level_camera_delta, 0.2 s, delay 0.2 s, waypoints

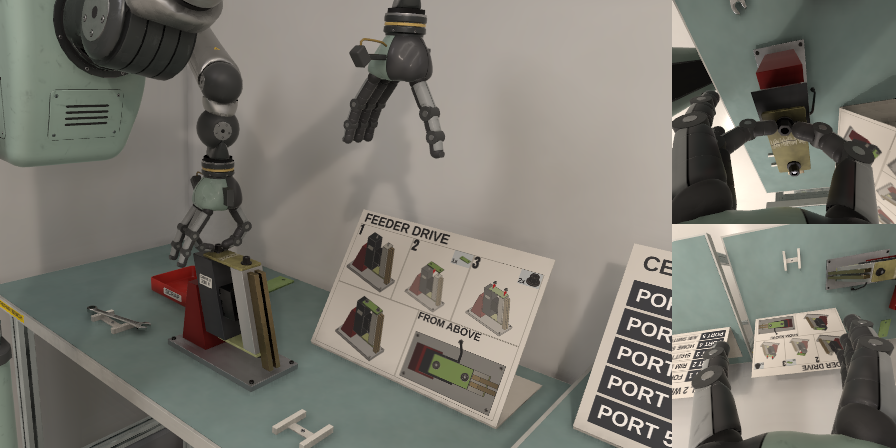R 95 128 904, 0 100 0, -71 0 70, 126, tips 0 -75 145, 23 74 147, 0 74 147, -23 74 147. L -204 388 1111, 0 100 0, 82 0 57, 14, tips 0 17 129, 23 -78 145, 0 -15 131, -23 -80 144. Base. Camera 598, 2 28 96, 100 -6 0

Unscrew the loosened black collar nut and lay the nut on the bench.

R500499500 L501500501499410500486t500493496i500499499m500512494r500502501 B500500500
